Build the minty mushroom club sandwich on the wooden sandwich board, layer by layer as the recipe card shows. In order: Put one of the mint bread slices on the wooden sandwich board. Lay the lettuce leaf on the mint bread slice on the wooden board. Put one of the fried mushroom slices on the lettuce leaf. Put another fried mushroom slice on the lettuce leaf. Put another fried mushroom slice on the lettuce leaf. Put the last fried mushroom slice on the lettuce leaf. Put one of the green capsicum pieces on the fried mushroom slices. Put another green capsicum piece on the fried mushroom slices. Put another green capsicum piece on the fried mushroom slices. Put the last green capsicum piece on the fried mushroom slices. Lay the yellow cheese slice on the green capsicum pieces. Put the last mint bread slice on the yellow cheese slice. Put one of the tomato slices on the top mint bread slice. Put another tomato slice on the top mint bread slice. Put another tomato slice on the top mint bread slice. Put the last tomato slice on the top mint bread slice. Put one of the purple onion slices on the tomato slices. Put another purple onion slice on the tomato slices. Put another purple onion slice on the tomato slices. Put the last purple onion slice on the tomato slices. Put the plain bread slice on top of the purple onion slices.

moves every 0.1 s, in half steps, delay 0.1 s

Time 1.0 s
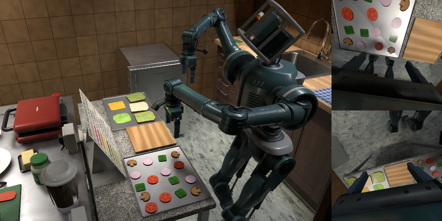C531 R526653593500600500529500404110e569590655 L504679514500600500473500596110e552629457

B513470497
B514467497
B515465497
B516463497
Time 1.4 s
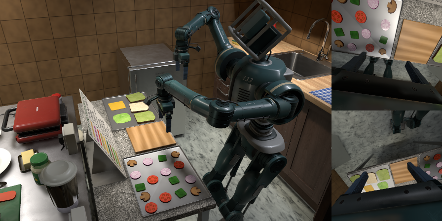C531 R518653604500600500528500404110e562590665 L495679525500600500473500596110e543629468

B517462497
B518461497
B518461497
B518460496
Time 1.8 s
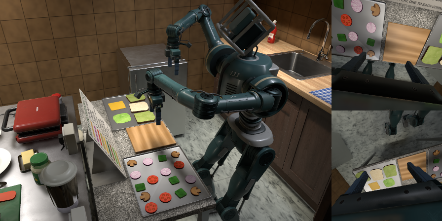C531 R508653619500600500527500404110e552590679 L484679540500600500474500597110e531629482

B517460496
B517460497
B517460497
B517461497
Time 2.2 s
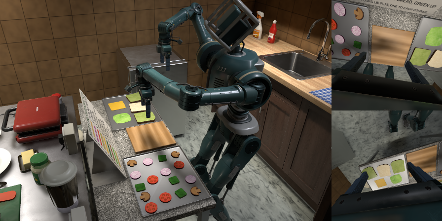C531 R497653634500600500526500403110e541590694 L472679556500600500475500597110e519629497

B517463497
B516465497
B515467497
B514469497
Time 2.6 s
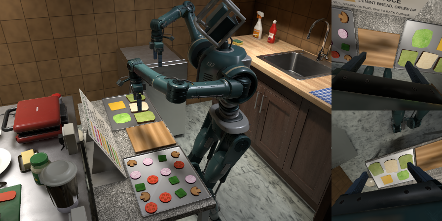C531 R486653649500600500525500403110e531590708 L461679570500600500476500597110e507629511

B513472498
B511475498
B510478498
B508481498
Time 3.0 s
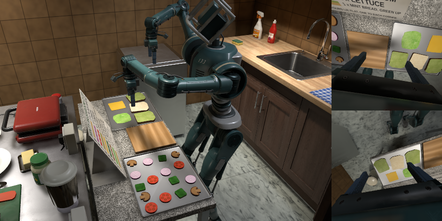C531 R478653660500600500524500403110e524590719 L452679582500600500477500597110e498629522

B507484499
B505488499
B504491499
hold
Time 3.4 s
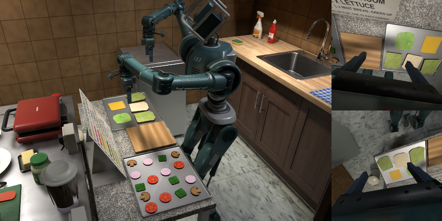C531 R474653666500600500524500403110e520590725 L448679588500600500477500597110e494629529

hold
hold
hold
hold
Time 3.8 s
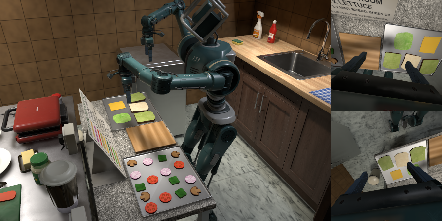C531 R473653667500600500524500403110e519590726 L447679589500600500477500597110e493629530

hold
L500490500
L502480498
L510478485500498500500
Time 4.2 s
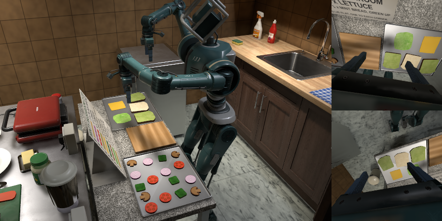C531 R473653667500600500524500403110e519590726 L447679589500600500477500597110e493629530

L524488465500496500500
L536506439500494500500
L546522419500492500460
L551530411500490498500
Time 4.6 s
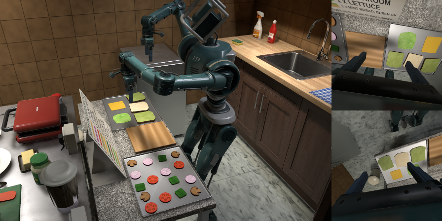C531 R473653667500600500524500403110e519590726 L451676582500600500475500597110e496628522

L552532408500490498500
L553532410500492500500
L553532412500492500500
L551534415500490498500
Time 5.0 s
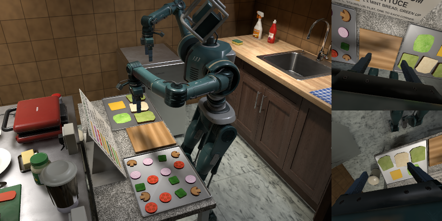C531 R473653667500600500524500403110e519590726 L462683563499600500468500595078e509632504

L549534413500490498500
L549530411500492498500e585510440
L550528409500492500500
L548528409500490500500
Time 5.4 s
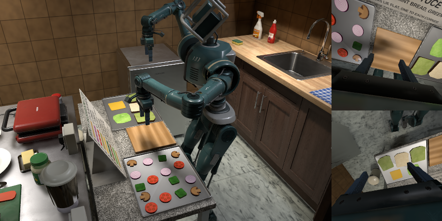C531 R473653667500600500524500403110e519590726 L473690545500600501462499593070e525636490

L550530409500490498500
L550532409498492498500
L552534408498492500500
L554532408500490500500
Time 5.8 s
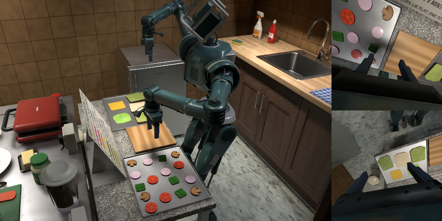C531 R473653667500600500524500403110e519590726 L484696526500600501456500590070e545638482

L551528413500490500500
L539522430
L528516452500496500500
L515508476500496498500
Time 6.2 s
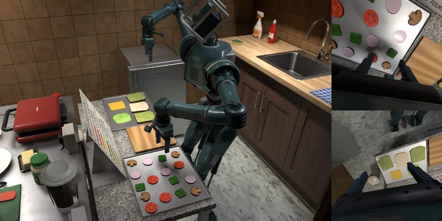C531 R473653667500600500524500403110e519590726 L494702508499600501451499587070e564640480

L505502491
hold
hold
hold
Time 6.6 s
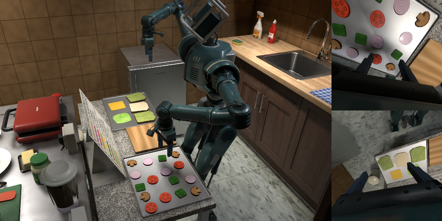C531 R473653667500600500524500403110e519590726 L496703505500600500450500586070e567640480

R500500500500502500500
R500504502498508498500
R499506506496514497500
R499508508492518497500
R499510508491522495500
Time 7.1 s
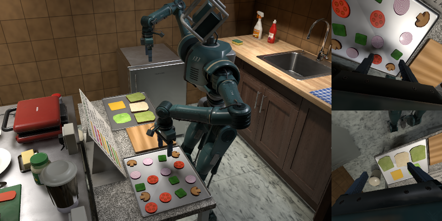C531 R473654668501600499519498402110e519590727 L496703505500600500450500586070e566640480

R501514508489528493500
R499516510489534491500
R499518510487540490500
R501522510486542488500
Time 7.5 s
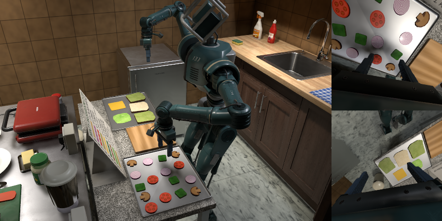C531 R473656669504599490499490400110e521595731 L496703505500600500450500586070e566640480

R503526508484546484500
R505530505481548480500
R508532501480550474500
R512534496480550468500
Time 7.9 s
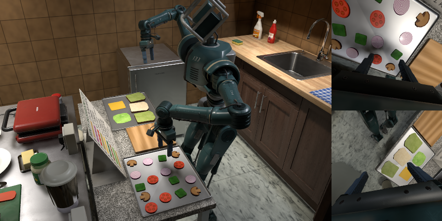C531 R474662671511597476465481408110e523602736 L496703505500600500450500586070e566640480

R513536490479550462500
R516538486476548459500e498546518
R524538481473548451500e498552518
R525534475473546445500e494554517
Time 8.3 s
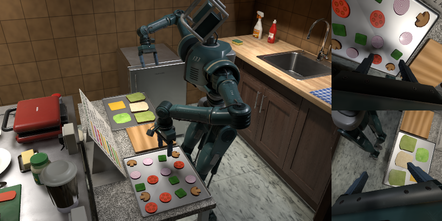C531 R476669669523587455430483431110e523611739 L496703505500600500450500586070e566640480

R526530470470544439500e494546513
R526528466469542435500e493544511
R520524467469542432500e491548509
R514522468468542430500e493550509
